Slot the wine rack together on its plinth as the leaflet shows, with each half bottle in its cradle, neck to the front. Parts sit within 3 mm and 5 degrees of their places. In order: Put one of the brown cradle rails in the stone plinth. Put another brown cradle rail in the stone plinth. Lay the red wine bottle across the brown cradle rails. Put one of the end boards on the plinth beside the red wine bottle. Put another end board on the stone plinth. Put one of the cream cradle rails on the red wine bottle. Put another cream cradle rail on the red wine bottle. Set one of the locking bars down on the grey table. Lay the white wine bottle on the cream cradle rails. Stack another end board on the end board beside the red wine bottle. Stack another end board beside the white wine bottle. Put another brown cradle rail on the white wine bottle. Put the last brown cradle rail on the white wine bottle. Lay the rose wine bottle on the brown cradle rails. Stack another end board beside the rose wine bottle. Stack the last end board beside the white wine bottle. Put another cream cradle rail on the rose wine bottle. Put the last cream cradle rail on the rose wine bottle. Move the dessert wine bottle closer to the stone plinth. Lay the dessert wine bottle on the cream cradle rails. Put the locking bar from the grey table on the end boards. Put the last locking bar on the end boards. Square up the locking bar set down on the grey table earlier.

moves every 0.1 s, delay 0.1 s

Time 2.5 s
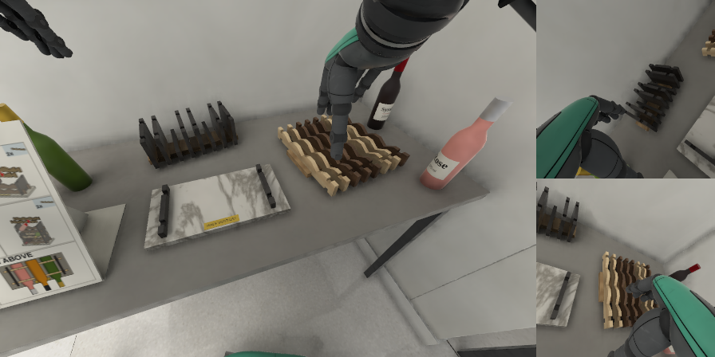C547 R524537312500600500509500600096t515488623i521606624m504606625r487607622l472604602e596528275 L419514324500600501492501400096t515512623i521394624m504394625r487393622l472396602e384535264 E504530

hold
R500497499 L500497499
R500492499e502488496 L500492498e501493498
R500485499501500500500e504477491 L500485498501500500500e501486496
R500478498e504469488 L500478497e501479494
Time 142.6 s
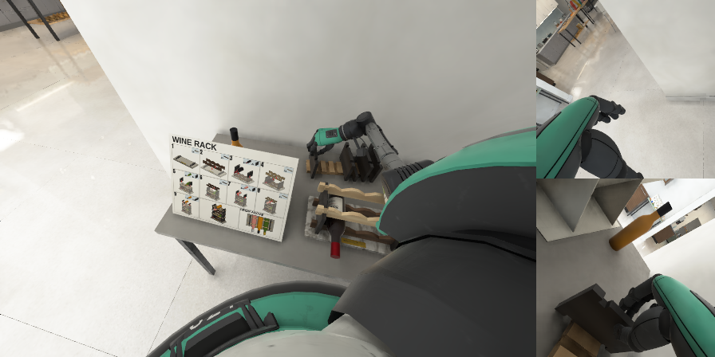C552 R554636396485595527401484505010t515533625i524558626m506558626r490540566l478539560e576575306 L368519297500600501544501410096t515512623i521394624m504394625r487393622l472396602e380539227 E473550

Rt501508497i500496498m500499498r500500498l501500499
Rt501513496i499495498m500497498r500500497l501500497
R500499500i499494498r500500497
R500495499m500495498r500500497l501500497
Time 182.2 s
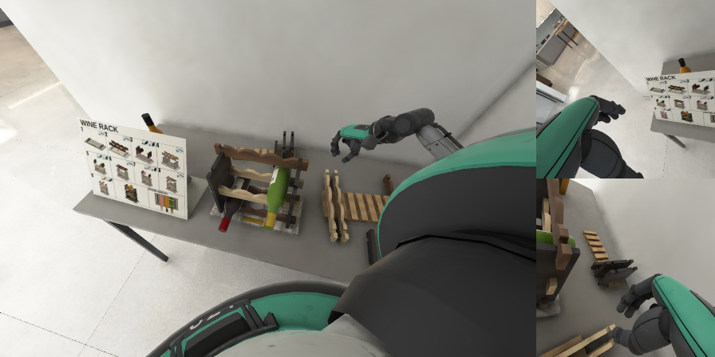C552 R563605358496600506444493582019t515530625i524564625m507564626r490540566l478539560e610569259 L368519297500600501544501410096t515512623i521394624m504394625r487393622l472396602e380539227 E473550

R546526486499481499500
R546526487499481499500
R545526487499482499500
R545525487499482499500
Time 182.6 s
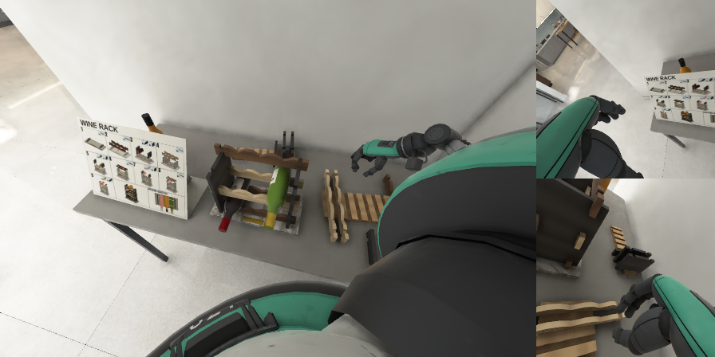C552 R582616352496600504424495565019t515530625i524564625m507564626r490540566l478539560e611569254 L368519297500600501544501410096t515512623i521394624m504394625r487393622l472396602e380539227 E473550

R546525487499481498500
R546525488500481498500
R546526487499482499500
R545525487499482499500
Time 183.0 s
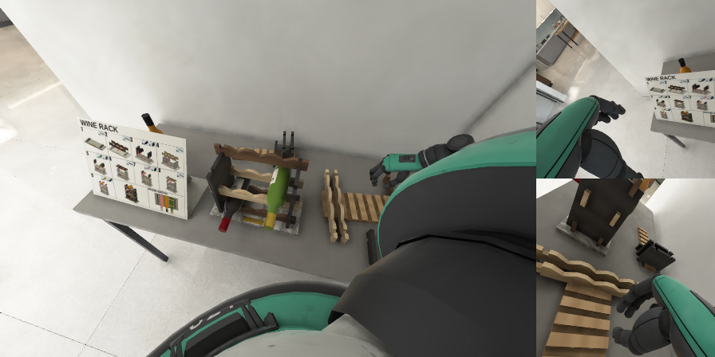C552 R602627347498600502410497543019t515530625i524564625m507564626r490540566l478539560e611568258 L368519297500600501544501410096t515512623i521394624m504394625r487393622l472396602e380539227 E473550

R545524487499482498500
R540521489500484498500
R532517491500488498500
R522511494499492498500
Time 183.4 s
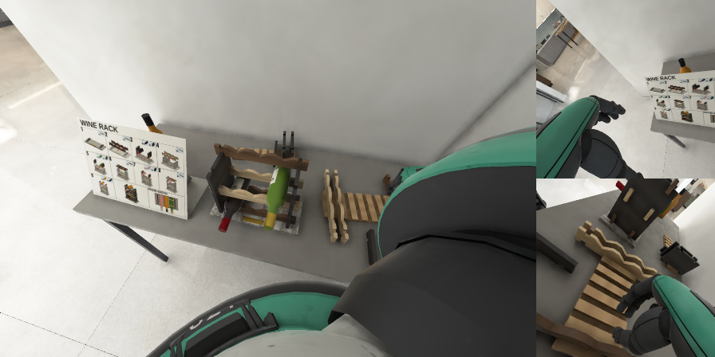C552 R620637341499600501402498520019t515530625i524564625m507564626r490540566l478539560e611566269 L368519297500600501544501410096t515512623i521394624m504394625r487393622l472396602e380539227 E473550

R511505497499496499500
hold
hold
hold
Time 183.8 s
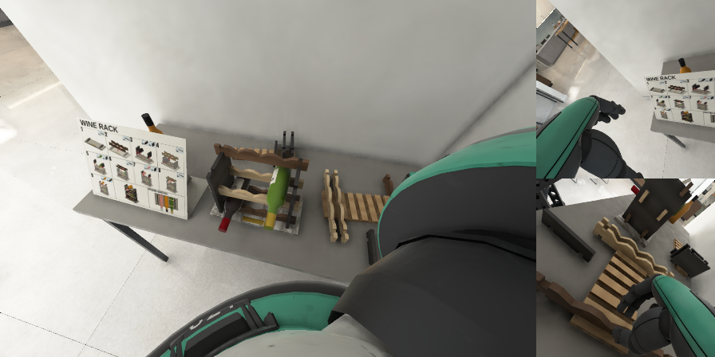C552 R626640339499600500401499512019t515530625i524564625m507564626r490540566l478539560e610565275 L368519297500600501544501410096t515512623i521394624m504394625r487393622l472396602e380539227 E473550

R500506500
R499511501500499499500
R499513501
R499513501
